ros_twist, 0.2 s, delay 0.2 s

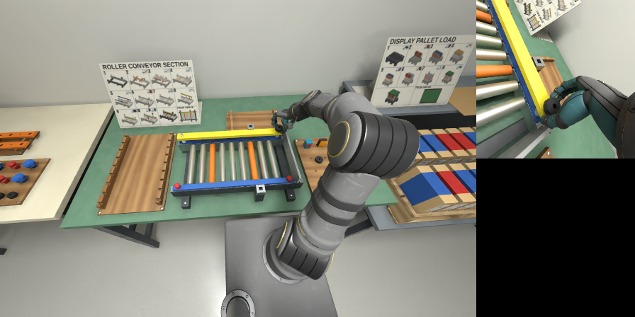R 517 -58 937, -1 -1 -100, 90 44 -2, 36, tips 13 15 105, 20 63 105, 5 64 106. Base. Camera 11 153 1466, 57 -4 -82, -7 -100 0

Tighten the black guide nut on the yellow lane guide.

twist: {linear: {x: 0.002, y: -0.004, z: 0.001}, angular: {x: 0.03, y: -0.01, z: 1.99}}
gripper: {position: 0.036}
thumb: {thumb_x: 0.000, thumb_y: 0.000, thumb_z: 0.000}
index: {index_x: 0.000, index_y: 0.000, index_z: 0.000}
middle: {middle_x: 0.000, middle_y: 0.000, middle_z: 0.000}
cmd_vel: {linear: {x: 0.000, y: 0.000}, angular: {z: 0.00}}
